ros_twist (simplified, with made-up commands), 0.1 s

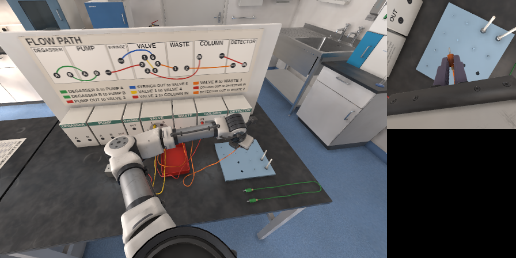R 686 -288 116, 31 -38 -87, -77 -64 1, 11. Base. Head -8 44. Camera 251 -11 665, 71 -10 -69, -14 -99 0

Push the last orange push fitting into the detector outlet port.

twist: {linear: {x: 0.092, y: -0.046, z: -0.007}, angular: {x: -0.01, y: -0.06, z: 0.80}}
gripper: {position: 0.000}
cmd_vel: {linear: {x: 0.000, y: 0.000}, angular: {z: 0.00}}
head: {pan: 0.00, tilt: 0.00}
